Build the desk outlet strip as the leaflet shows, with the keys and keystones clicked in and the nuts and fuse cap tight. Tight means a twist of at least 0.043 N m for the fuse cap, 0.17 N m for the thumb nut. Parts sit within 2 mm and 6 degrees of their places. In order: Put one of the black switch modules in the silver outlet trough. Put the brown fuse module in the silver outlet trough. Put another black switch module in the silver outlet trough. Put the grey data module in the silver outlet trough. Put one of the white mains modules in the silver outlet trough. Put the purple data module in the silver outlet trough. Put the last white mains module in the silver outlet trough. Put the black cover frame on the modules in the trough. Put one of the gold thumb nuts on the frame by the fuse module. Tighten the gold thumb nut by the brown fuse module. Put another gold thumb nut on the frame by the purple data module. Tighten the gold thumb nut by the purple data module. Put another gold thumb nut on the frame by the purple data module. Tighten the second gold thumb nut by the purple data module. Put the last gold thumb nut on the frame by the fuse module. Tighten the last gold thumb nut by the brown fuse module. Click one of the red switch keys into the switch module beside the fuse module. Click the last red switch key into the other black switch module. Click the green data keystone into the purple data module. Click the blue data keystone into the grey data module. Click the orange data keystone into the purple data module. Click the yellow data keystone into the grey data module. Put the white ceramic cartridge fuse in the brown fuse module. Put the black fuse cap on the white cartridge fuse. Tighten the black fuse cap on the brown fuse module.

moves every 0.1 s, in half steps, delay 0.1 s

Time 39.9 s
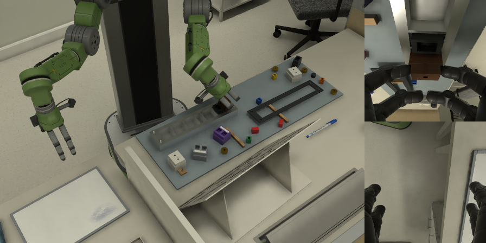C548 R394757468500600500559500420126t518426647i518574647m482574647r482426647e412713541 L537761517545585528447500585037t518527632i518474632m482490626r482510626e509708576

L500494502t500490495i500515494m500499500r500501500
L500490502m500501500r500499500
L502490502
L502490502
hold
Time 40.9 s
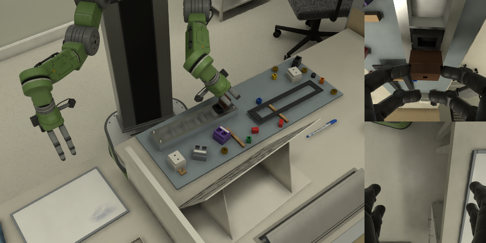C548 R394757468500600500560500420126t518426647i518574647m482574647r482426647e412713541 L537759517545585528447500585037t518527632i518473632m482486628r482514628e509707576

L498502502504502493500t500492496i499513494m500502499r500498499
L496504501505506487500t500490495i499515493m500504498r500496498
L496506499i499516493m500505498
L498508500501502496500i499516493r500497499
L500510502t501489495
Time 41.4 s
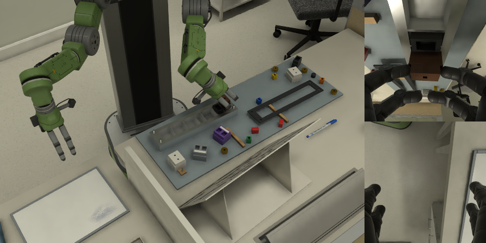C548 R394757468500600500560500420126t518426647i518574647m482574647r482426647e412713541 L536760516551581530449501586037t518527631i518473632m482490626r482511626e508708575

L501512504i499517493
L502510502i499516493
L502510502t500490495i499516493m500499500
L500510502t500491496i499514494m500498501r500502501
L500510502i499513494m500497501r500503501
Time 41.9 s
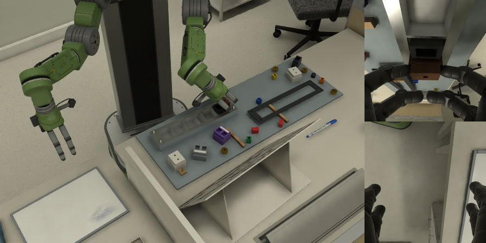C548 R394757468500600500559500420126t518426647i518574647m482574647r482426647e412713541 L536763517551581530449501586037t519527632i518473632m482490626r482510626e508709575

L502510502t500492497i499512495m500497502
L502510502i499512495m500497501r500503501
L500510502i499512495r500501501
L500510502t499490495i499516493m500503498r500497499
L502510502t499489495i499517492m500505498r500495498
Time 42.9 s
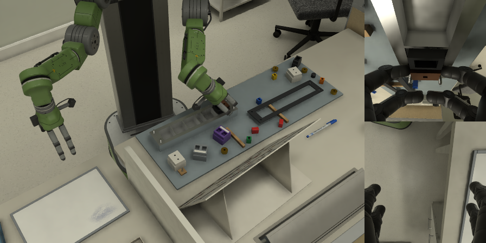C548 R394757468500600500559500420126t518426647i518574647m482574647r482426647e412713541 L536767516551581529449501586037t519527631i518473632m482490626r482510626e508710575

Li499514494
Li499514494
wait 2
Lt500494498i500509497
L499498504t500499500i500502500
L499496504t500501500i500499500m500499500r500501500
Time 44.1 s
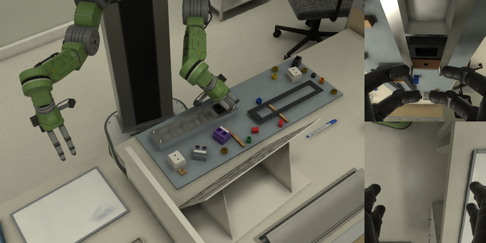C548 R394758468500600500560500420126t518426647i518574647m482574647r482426647e412713541 L538762517551581528451501587043t518529631i518471631m482486627r482514627e508709577

L623498554496534509500t500499500i500500499m500490502
L627500555495540511500t500498500i500503499m500495502r500505502
L627500557497546514500i500503499
L626502561497550514500t500499500r500501501
L620500568499552514500m500499500
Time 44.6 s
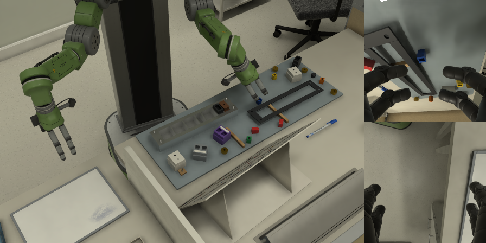C548 R394757468500600500559500420126t518426647i518574647m482574647r482426647e412713541 L570761531546588508483500599044t518530631i518470631m482472630r482528630e511717597

L614502577499554514500r500501500
L608500586501554515500
L601502597503554515500
L592502603505550513500
L586502610505546513500
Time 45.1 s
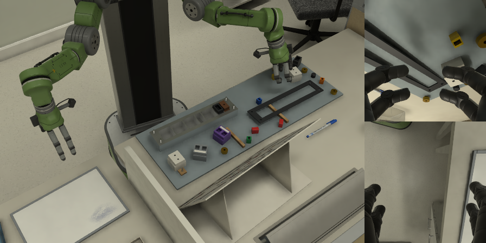C548 R394757468500600500559500420126t518426647i518574647m482574647r482426647e411713541 L597762552532594489530501595043t518529631i518470631m482471630r482529631e515718599

L580500610506542512500e561500493
Re500502498 L572502606506536508500e566500500
L551514581507524506500
L532522550503512503500
L513518523502506500500
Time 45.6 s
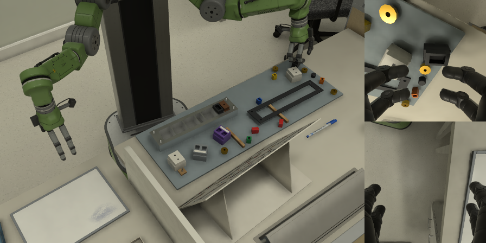C548 R394757468500600500560500420126t518426647i518574647m482574647r482426647e412713541 L614764576520597485557501582043t518529631i518470631m482471630r482529631e528718599

hold
hold
hold
hold
hold
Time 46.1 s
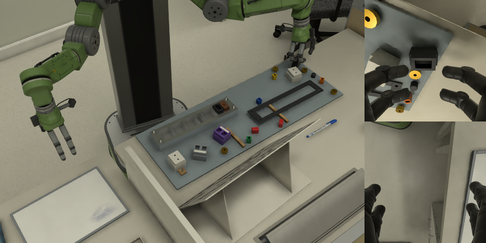C548 R394757468500600500560500420126t518426647i518574647m482574647r482426647e412713541 L615766577520597485558500581043t518529631i518470631m482471630r482529631e528718599

hold
L498500500
hold
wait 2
L498506502502496500500
L496514499502492500500
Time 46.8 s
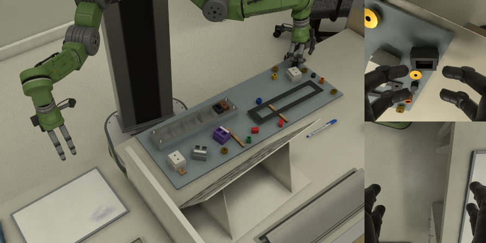C548 R394757468500600500560500420126t518426647i518574647m482574647r482426647e412713541 L615766577520597485558500581043t518529631i518470631m482471630r482529631e528718599

L496516499
L498514500500496500500
L500512502
L500508502
L498504502
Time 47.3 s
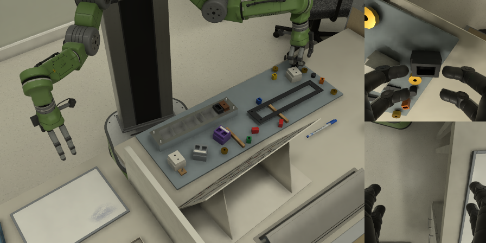C548 R394757468500600500560500420126t518426647i518574647m482574647r482426647e412713541 L615770577520597487555500584043t518529631i518470631m482471630r482529631e527719599

hold
hold
Lt500497500i500503500m500502500r500497500
Lt500495500i500508500m500508500r500492500
Lt500495500i500510500m500510500r500495500
Li500505500m500505500r500495500
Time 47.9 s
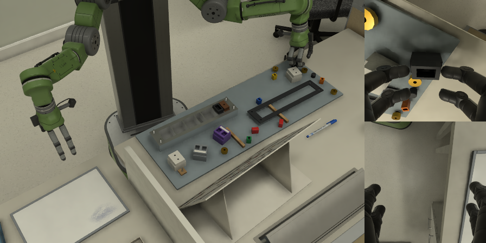C548 R394757468500600500560500420126t518426647i518574647m482574647r482426647e412713541 L615770577520597487555500584035t518526631i518475631m482475630r482525631e527719599

Lt500502500i500499500m500504500r500495500
L500500502t500499498i500505497m500502498r500495498
Lt500495497i500511495m500507496r500492496
Lt500492497i500514494m500510495r500490495
hold
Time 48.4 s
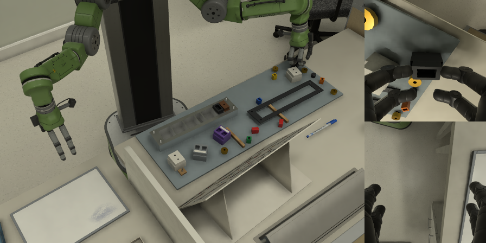C548 R394757468500600500560500420126t518426647i518574647m482574647r482426647e412713541 L615771577520597487555500584033t518526630i518477630m482481629r482518629e527719599

Lt500489497i500514495m500508498r500492498
Li500514495
Lt500489496i500515495
Lt500491496i500515494r500500501
Lt500493497i500512495m500497502r500503502
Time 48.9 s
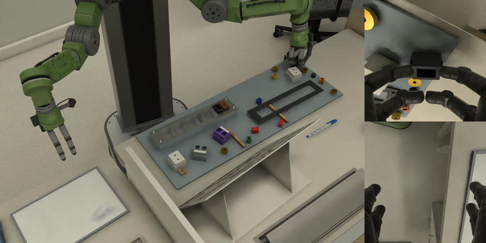C548 R394757468500600500560500420126t518426647i518574647m482574647r482426647e412713541 L615770577520597487555500584031t518525631i518477631m482492625r482508625e527719599

Lt500495498i500510496m500495503r500505503
L500498500t500496499i500508498m500493504r500507503
L498480500500498500500t500497499i500506498m500494503r500506502
L493458494500496500500m500495502r500505502
L477436474500490500500t500497499i500505498r500504501
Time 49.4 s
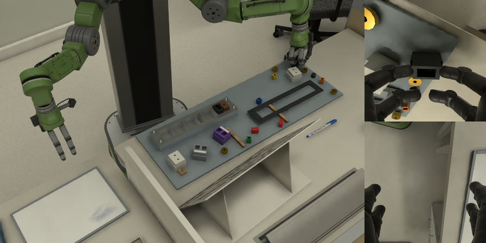C548 R394757468500600500560500420126t518426647i518574647m482574647r482426647e412713541 L614768577520597488554500584033t518525631i518477632m482486629r482515629e527718599

L460428452500484500500m500497501
L440444429500478500500t500495498i500507497m500500499r500499499
L427466414500474500500t500493497i500510496m500504498r500495498
L421486406500470502500t500490496i500514494m500508496r500492496
L419494404498468502500t500489496i500516493m500509496r500491496
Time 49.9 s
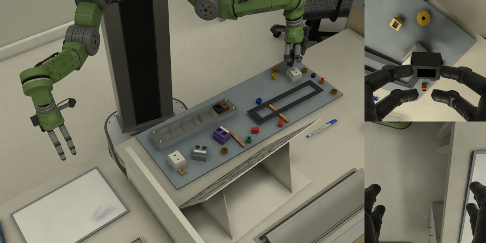C548 R394757468500600500559500420126t518426647i518574647m482574647r482426647e412713541 L601755561523597492538499592032t518525631i518477631m482485628r482515628e519715597

L419500406498466502500t500490496r500494497
L414500409498466502500t500491496i500515493m500502499r500498499
L409500414498464502500t500493497i500513495m500498502r500502502
Re500498500 L405500419498462502500t500494498i500510496m500495503r500505503e493492484
L400500426500462502500t500496498i500508497m500494503r500506503
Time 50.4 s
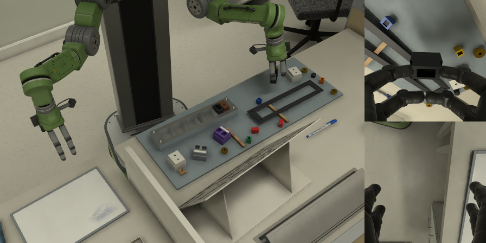C548 R394757468500600500560500420126t518426647i518574647m482574647r482426647e412713541 L580755537525597498508499600032t518525631i518477631m482491626r482509626e515712594

L397500430500464502500t500496498i500507497m500494502r500506502
L394500435500464502500t500496498i500506498m500495502r500505502
L390500440498464502500t500497498i500505498
L387498446498466502500t500497499r500503501
L386498450498468502500t500495498i500507497m500501499r500499499
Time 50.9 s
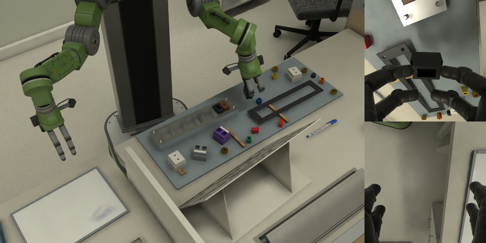C548 R394757468500600500559500420126t518426647i518574647m482574647r482426647e412713541 L553755520524597506476500597033t518526631i518477631m482484630r482516629e513707588

L386500452500470502500t500493497i500510496m500504498r500496498
L386500452500472502500t500490496i500514494m500508496r500492496
Re500498500 L386502452500476502500t500489496i500516493m500508496r500492496e481480449
L391506455500478502500t500490496e477484448
L417520467500484502500t500491497i500514494m500501500r500498500
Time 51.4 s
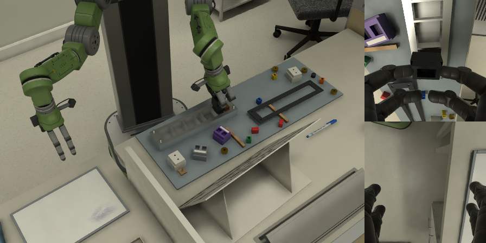C548 R394757468500600500559500420126t518426647i518574647m482574647r482426647e412713541 L524755508522597512454500589031t518525631i518477631m482491626r482510626e509701576

L447530480498490502500t500493497i500512495m500498502r500502502
L477524493t500494497i500510496m500495503r500505503
Lt500495498i500508497m500494503r500506503
L500500502t500496498i500507498m500494502r500506502
L501500504500500502500t500497499i500506498r500505502
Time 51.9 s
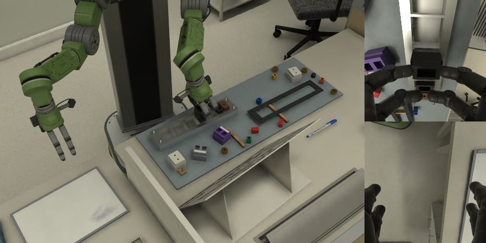C548 R394757468500600500559500420126t518426647i518574647m482574647r482426647e412713541 L515760504521597513448500585032t518525631i518477631m482487628r482513628e507701573

Li500505498m500497501
Lm500498501
Lt500495498i500507497m500501500r500499500
Lt500492497i500510496m500504498r500496498
Lt500490496i500514494m500507496r500492496
Lt500490496i500515493m500507496
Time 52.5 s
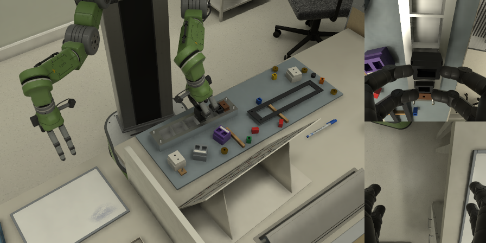C548 R394757468500600500559500420126t518426647i518574647m482574647r482426647e412713541 L515760504521597513448500585032t518525631i518477631m482486628r482515629e507701573

Lt500491496m500504498
Lt500492496i500513494m500501500r500499500
Lt500493497i500511495m500498502r500502501
Lt500495498i500509497m500496503r500505503
L502500502502498498500t500496499i500507498m500494503r500506503
L503500503507496497500t500497498i500506498m500494502r500506502
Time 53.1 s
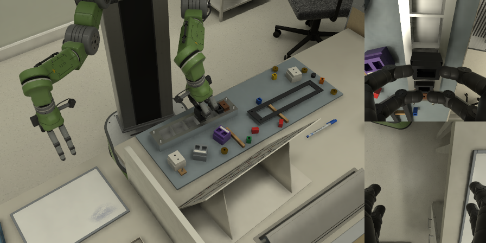C548 R394757468500600500559500420126t518426647i518574647m482574647r482426647e412713541 L515760504521597513448500585032t518525631i518477631m482488628r482512628e507701573

L503502503507494495500t500497499i500505498
L502504502m500497501r500503501
L502508502i500506497m500499500r500501500
L502508502t500493497i500509496m500503499r500497499
L502508502t500491496i500513494m500507497r500493497
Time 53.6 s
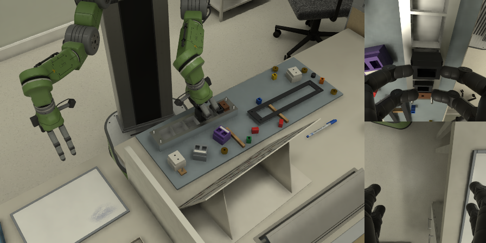C548 R394758468500600500560500420126t518426647i518574647m482574647r482426647e412713541 L515762504522596517445498584033t518526631i518477631m482483629r482517629e507701570

L500510502t500489495i500515493m500509496r500491496
L500512502
L501514504
L503516505t500491497i500513495m500500501r500500501
L505518505t500492498i500512497m500498502r500502502
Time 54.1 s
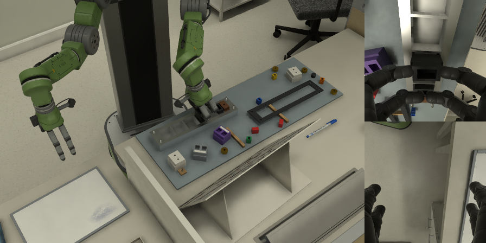C548 R394757468500600500559500420126t518426647i518574647m482574647r482426647e412713541 L515763504522596516445498584031t518525630i518478630m482492625r482508625e507701570

L503498503500500500500t500494499i500509498m500495502r500505502
L505492505
Lm500497501r500503501
hold
hold
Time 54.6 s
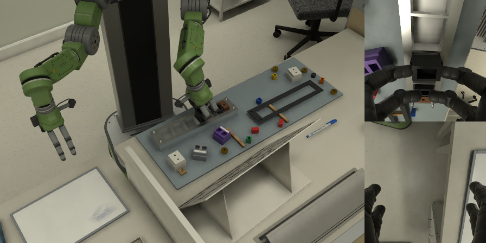C548 R394757468500600500560500420126t518426647i518574647m482574647r482426647e412713541 L515763504522596516445498584032t518525631i518477631m482488628r482513628e507701571

hold
L501498504502500500500t500495498i500508498m500498501r500502501
L501494504i500507498m500497501r500503501
L501490504t500496498i499506498m500497501
L502488502i499506498r500502501
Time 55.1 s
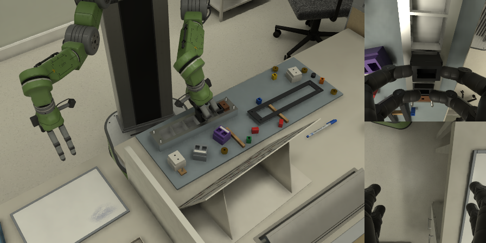C548 R394758468500600500559500420126t518426647i518574647m482574647r482426647e412713541 L515762504522596517445498584032t518525631i518477631m482486629r482515629e507700571

L502488502t501495498i499508498m500501500r500499500
L502490502t501493497i499511496m500504498r500496498
Lt500491496i499513494m500506497r500494497
hold
Lt500492497i499513495m500502499r500498499
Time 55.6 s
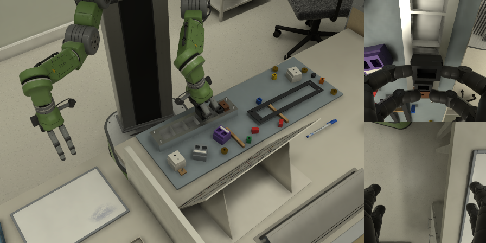C548 R394757468500600500559500420126t518426647i518574647m482574647r482426647e412713541 L515760504522596517445498584032t519525631i518477631m482488627r482512627e507700571

Li499512496m500499501r500501501
Lt500494498i499510497m500497502r500503502
L500500502495502505500t500495498i499508497m500496502r500504502
L500502500492504510500i499507498m500496502r500504502
L502502500489504514500t500496499i499506498m500496502r500504502
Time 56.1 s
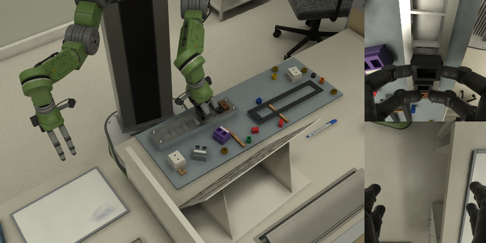C548 R394758468500600500559500420126t518426647i518574647m482574647r482426647e412713541 L515761504520597515446498584032t519525631i518477632m482487628r482513628e507701572

L502502502487502513500t500497499m500496501
L500502502486502515500i499505498m500497501r500503501
L500502500489504514500t500496498i499506497m500499500r500501500
L500504500492502508500t500494498i499509497m500503499r500498499
L502508502t500492497i500512495m500506497r500494497
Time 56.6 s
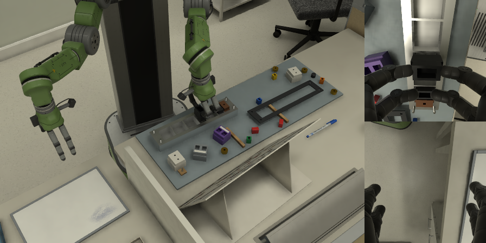C548 R394757468500600500559500420126t518426647i518574647m482574647r482426647e412713541 L515761503509600505449500586033t519526631i518477632m482483629r482517630e509703578

L500508502t500490496i500515493m500509496r500491496
L500510502r500493496
L500510502t500491496i500514494m500503499r500497499
L502510502t500492497i500512495m500498501r500502501
L502512502t500494498i500509496m500495502r500505502
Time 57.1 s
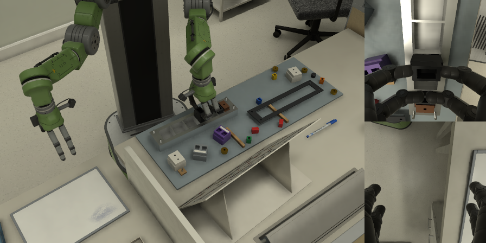C548 R394757468500600500559500420126t518426647i518574647m482574647r482426647e412713541 L515763503508600504448501586031t519525631i518478631m482492626r482509626e509704578

L502514502t500496499i500508498m500494503r500506503
L502500500500500500500t500497500i500506499m500494503r500506503
L500498502
Lm500498500r500502500
Lt500495499
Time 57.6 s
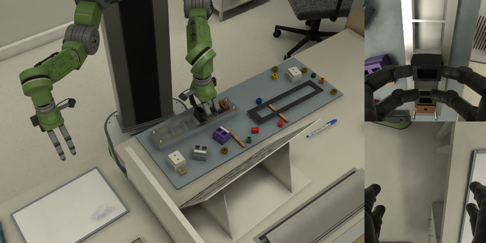C548 R394758468500600500560500420126t518426647i518574647m482574647r482426647e412713541 L515763503507600503448501586033t519526631i518478631m482485629r482516629e509704578

hold
hold
L499498504t500495498i500508497m500501500r500499500
L500496502t500492497i500512495m500505498r500495498
L500492502t500489496i500516493m500509496r500491496
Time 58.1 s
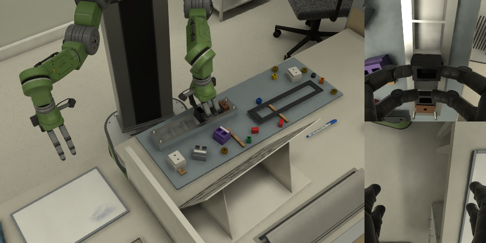C548 R394757468500600500559500420126t518426647i518574647m482574647r482426647e412713541 L515763503508600503448501586032t519526631i518477631m482485629r482516629e509704578

L502488502
L501488504502500500500t500489496i500517493m500506498r500494498
L502492502t500490497i500515494m500501501r500499501
Lt499492498i500512496m500497503r500503503
Lt499493498i500510497m500495503r500505503
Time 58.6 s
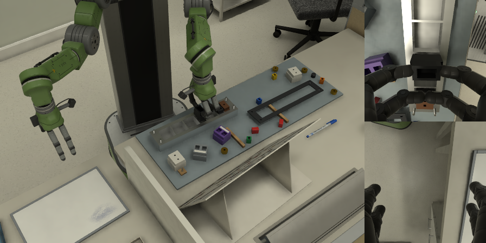C548 R394757468500600500559500420126t518426647i518574647m482574647r482426647e412713541 L515761503508600504448500586031t519525632i518478631m482493626r482508626e509703578

Lt500494497i500509497m500494502r500506502
Lt500495497i500508497m500495502r500505502
Li500507498m500496502r500504502
L501498504499502496500t500496498m500497501r500503501
L503500505499504494500i500506498
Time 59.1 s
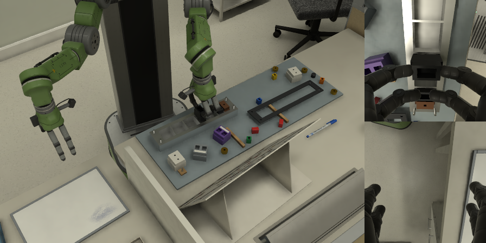C548 R394757468500600500559500420126t518426647i518574647m482574647r482426647e412713541 L515761503508600504448500586032t518525632i518477632m482486629r482514629e509703578

L502504502
L502508502500502500500
L502510502t500495498i500508497m500501500r500499500
L502510502t500493498i500510496m500503499r500497499
L502510502
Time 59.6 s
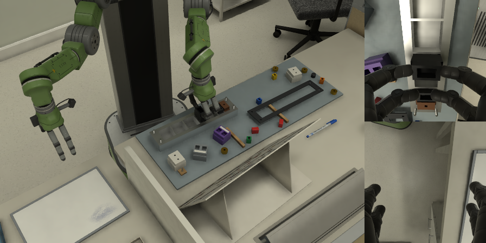C548 R394757468500600500559500420126t518426647i518574647m482574647r482426647e412713541 L515763503510599504450502587032t519525631i518477632m482485630r482516630e509704578

L500510502i500511495m500503498r500497498
L500510502m500501499r500499499
L500510502i500510496
L502510502t500494498i500509497m500499501r500501501
L502510502t500495498i500508497m500498501r500502501
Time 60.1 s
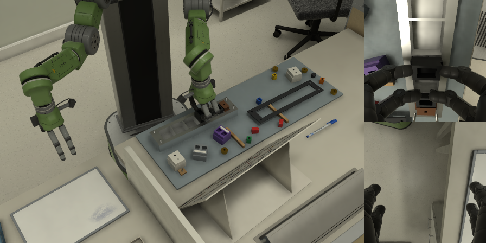C548 R394757468500600500559500420126t518426647i518574647m482574647r482426647e412713541 L515766503510599504450502587032t519525632i518477632m482487628r482513628e509705578

L502510502
L502510502i500507497m500498501r500503501
L502510502t500496498m500498501
L500510502
Lt500495498
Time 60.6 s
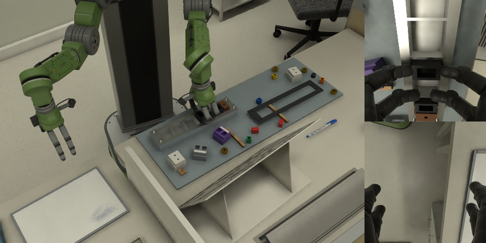C548 R394757468500600500559500420126t518426647i518574647m482574647r482426647e412713541 L515768503510599504450502587032t519525632i518477632m482485629r482516629e509706578

Lt500494497i500509496m500502499r500498499
Lt500492497i500511496m500504499r500496499
Li500512495m500505498r500495498
Lt500494498i500510497m500503499r500497499
L502498502t500498499i500503499m500499500r500501500
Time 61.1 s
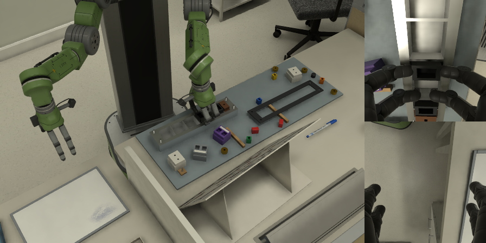C548 R394757468500600500559500420126t518426647i518574647m482574647r482426647e412713541 L515769503510599504450502587032t519525632i518477632m482488629r482513629e509706578

Lt500501500i500499500m500496501r500504501
L502496502t500502500i500499500m500495501r500505501
L500494500t500502500i500498500m500495501r500505501
L499480496500502500500t500503500i500498500m500496501r500504501
L498470483500508500500t500505499i500495499m500492500r500508500
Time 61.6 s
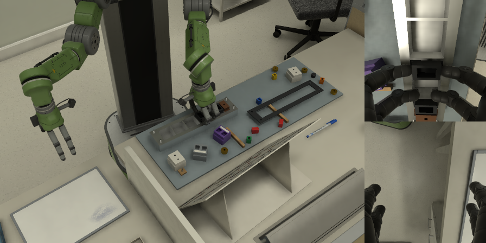C548 R394757468500600500559500420126t518426647i518574647m482574647r482426647e412713541 L515769503510599504450502587036t519527632i518475632m482484629r482516629e509706578

L493476449499526504500t500505500i500495499m500489501r500511501
L488488415498546508500t500501499i500497499m500490501
L488498399498558510500t500498499i500499499m500493501
L488500397498564510500
L488500399498564510500
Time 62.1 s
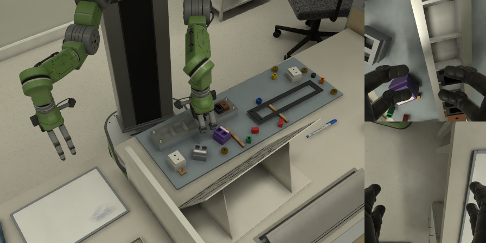C548 R394758468500600500559500420126t518426647i518574647m482574647r482426647e412713541 L513765486506600501482500598044t519530631i518471631m482472630r482528630e509702560

L487500405500558510500
L490506428499540506500
L494510454497522503500
L498510481498510502500
L501502496
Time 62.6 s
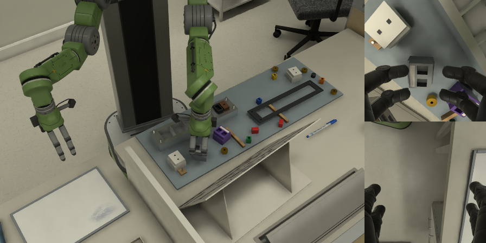C548 R394758468500600500560500420126t518426647i518574647m482574647r482426647e412713541 L510767466500600501518499598043t519529630i518471631m482471630r482528630e509696543

hold
hold
L502508500
L502516498498500502500
L502518500
